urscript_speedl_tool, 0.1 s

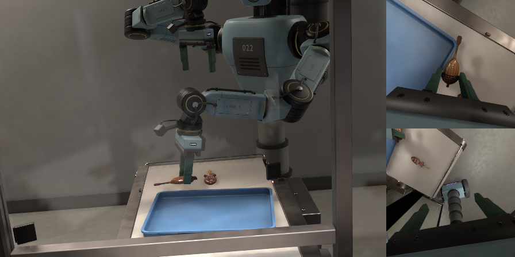R -3 245 1678, 0 100 0, -71 0 71, 110. L -63 492 1351, -16 99 -4, -23 0 97, 41. Camera 547, -2 26 97, 100 8 0

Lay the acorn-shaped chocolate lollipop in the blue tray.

speedl(in_tool([0.000, 0.000, 0.000, 0.00, 0.00, 0.00]), a=5) # right
rq_move(0) # right
speedl(in_tool([0.012, -0.210, 0.006, 0.11, 0.03, -0.69]), a=5) # left
rq_move(173) # left
